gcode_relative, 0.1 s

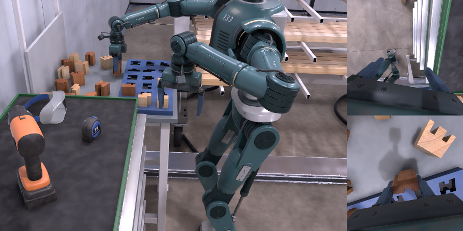R 542 -374 53, 0 0 -100, -20 -98 0, 57. L 301 340 233, 0 0 -100, 94 -34 0, 110. Base. Camera 408 1358 825, -7 -85 -52, -100 6 4

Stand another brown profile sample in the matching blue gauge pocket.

T1 G91 G1 X-1.0 Y1.3 Z12.5 A0.0 B-0.1 C1.0 S52.9
